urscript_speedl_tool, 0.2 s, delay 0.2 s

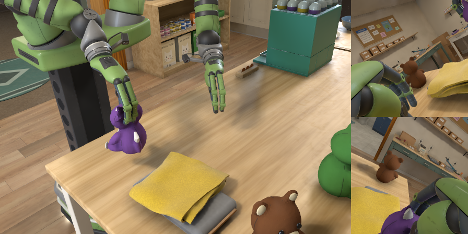R -148 418 694, 11 98 -19, 47 -22 -85, 39, tips 15 8 146, 23 61 145, 6 62 145. L 92 497 845, 6 84 -54, -8 55 83, 39, tips 15 -14 146, 23 -68 144, 6 -68 144. Camera 613, -3 53 85, 100 6 0

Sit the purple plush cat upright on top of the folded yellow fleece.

speedl(in_tool([0.084, 0.190, 0.065, 0.05, -0.03, 0.00]), a=5) # right
rq_move(201) # right
set_thumb([-0.005, -0.004, -0.002]) # right
set_index([0.000, 0.000, 0.000]) # right
set_middle([0.000, 0.000, 0.000]) # right
speedl(in_tool([0.000, 0.000, 0.000, 0.00, 0.00, 0.00]), a=5) # left
rq_move(172) # left
set_thumb([0.000, 0.000, 0.000]) # left
set_index([0.000, 0.000, 0.000]) # left
set_middle([0.000, 0.000, 0.000]) # left
